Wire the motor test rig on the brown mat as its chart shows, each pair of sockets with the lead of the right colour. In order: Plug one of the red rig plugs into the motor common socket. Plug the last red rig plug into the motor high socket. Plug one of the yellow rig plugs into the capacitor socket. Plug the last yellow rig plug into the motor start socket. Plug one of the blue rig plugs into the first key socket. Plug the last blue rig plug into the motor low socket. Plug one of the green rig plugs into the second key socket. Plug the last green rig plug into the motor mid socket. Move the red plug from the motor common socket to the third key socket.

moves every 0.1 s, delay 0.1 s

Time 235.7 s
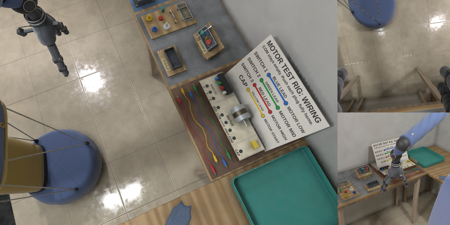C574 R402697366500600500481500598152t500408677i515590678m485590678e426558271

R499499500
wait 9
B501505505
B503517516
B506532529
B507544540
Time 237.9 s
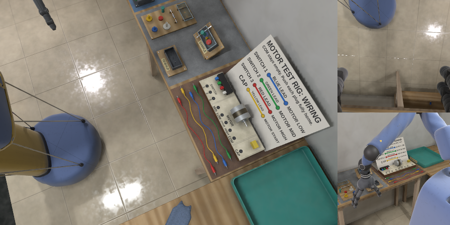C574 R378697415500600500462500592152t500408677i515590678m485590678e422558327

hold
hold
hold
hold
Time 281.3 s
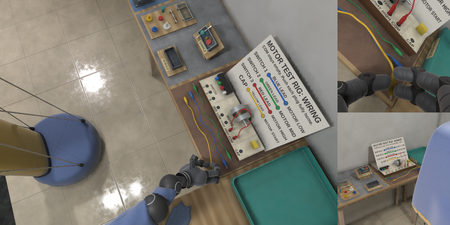C574 R547752258571564531568452444002t500485659i515508660m485511661e395676167

R494493488535516484500
R506494496533513484500e461544527
R524493511527508485500e488542544
R539492524520505487500e511537555
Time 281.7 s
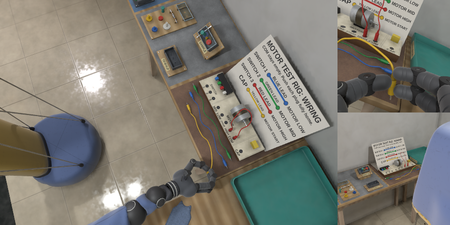C574 R549748256587532537546474415001t500485659i515508660m485511661e381692176

R543492529514503489500e523530556
R545490531512502490500e531523556
R545490530510502491500e535516557
R540496527508501492500e536510554
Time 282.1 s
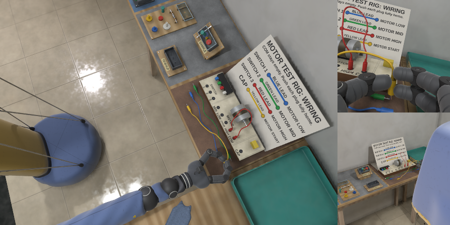C574 R568745267591511539540486410002t500485659i515508660m485511661e393701199

R533505522505501495500
R525512515503501498500
R518512511
R509508506500500500500
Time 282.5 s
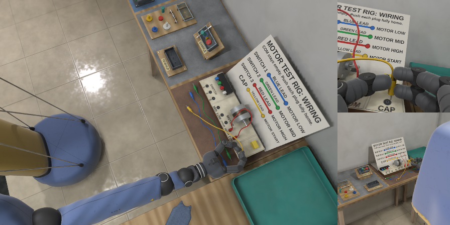C574 R582748274592502539539490408002t500485659i515508660m485511661e404703214

R503502503
hold
hold
hold
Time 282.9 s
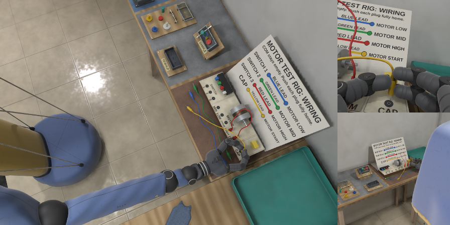C574 R584750276592502539539490408002t500485659i515508660m485511661e405703216

hold
R499498500
R500498500
hold
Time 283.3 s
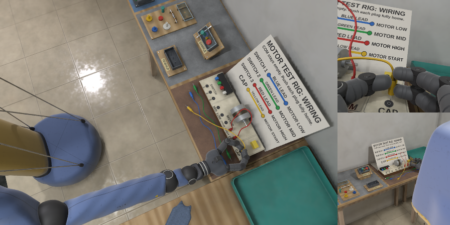C574 R584750276592503539539490408002t500485659i515508660m485511661e405703216

hold
R498498500
hold
hold
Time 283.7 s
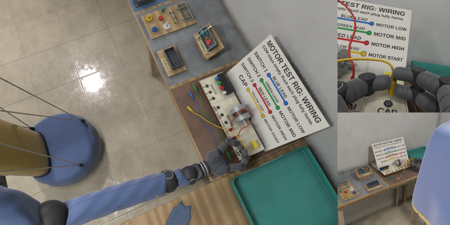C574 R584750275592503539539490408002t500485659i515508660m485511661e405703216

R498499500502500502500
R498501500504500504500
R498502500504500504500
R498501500
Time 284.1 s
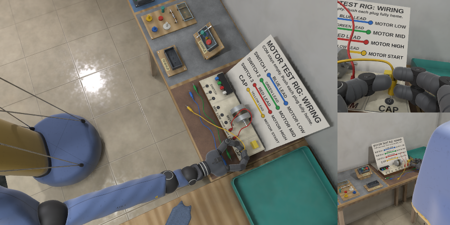C574 R584751275592505539539496408002t500485659i515508660m485511661e405703216

R498502501
R499502501
hold
hold
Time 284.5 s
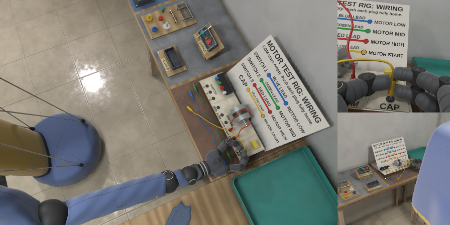C574 R584752275592505539539496408002t500485659i515508660m485511661e405703217

R498500500
hold
R498503500
R498505499
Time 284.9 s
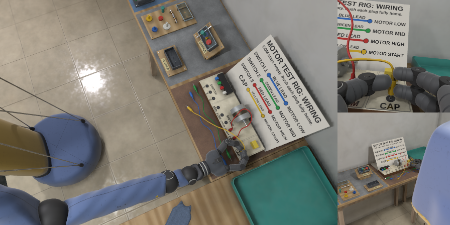C574 R584753276592505539539496408002t500485659i515508660m485510661e405703217

R497506500
R498507500
R498509500
R497510500
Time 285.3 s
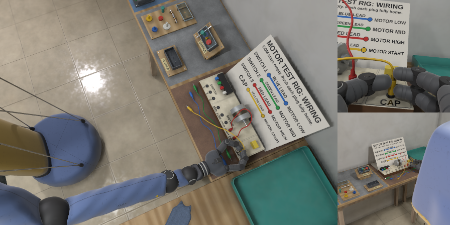C574 R584754276592504539539496408002t500485659i515508660m485510661e406703218

hold
hold
R497503499t500516490i500488493
R497500499t500511493i500494495m500491494
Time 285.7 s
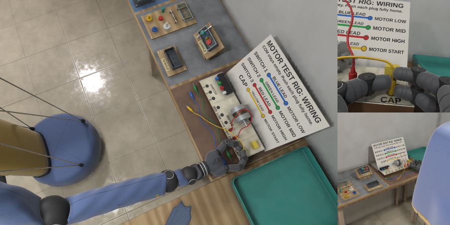C574 R584755276592505539539496408002t500485659i515508660m485511661e406703219

R497499499t500501497i500504498m500502497
R497498499t500494499i500511500m500509499
R495497498t500493500i500512501m500510500
R492496497t500493501m500510501
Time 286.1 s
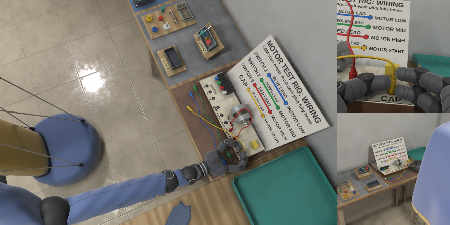C574 R584755275592505539539496408013t500481658i515516660m485517660e405704218

R485495496500500501500t500497500m500504500e491501488
R476493495501501503500i500501500e482502480
R465489498503501510500m500499500
R457483502505502518500
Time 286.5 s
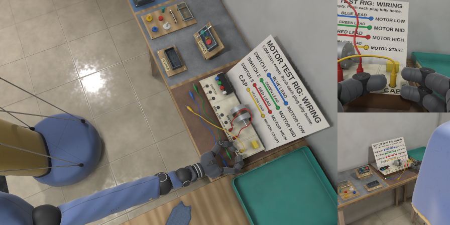C574 R576754273592509538538499408021t500478658i515520660m485521660e399705212

R451478506506503525500
R448477510507504528500e474495465
R450480519509505531500e486495480
R454486529511506534500e499500499
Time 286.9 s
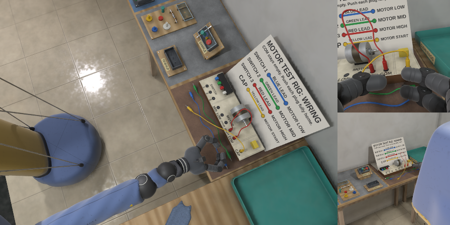C574 R555747277585538535529521407020t500478658i515520660m485521660e384704197

R465494540512508534500e513506522
R477502546512509532500e523513545
R485503543510508526500e519520564
R490503531506506519500e508524574
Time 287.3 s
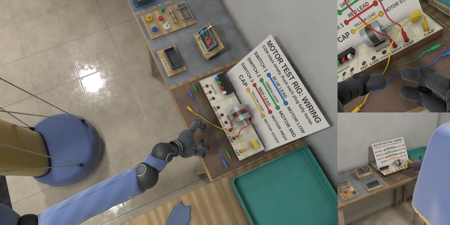C574 R542746293566566536502546411020t500478658i515520660m485520660e386708205

R491503524503504514500e502522577
R492502522502504513500e503517578
R493503523502505513500e505512579
R493504525502506513500e506506581
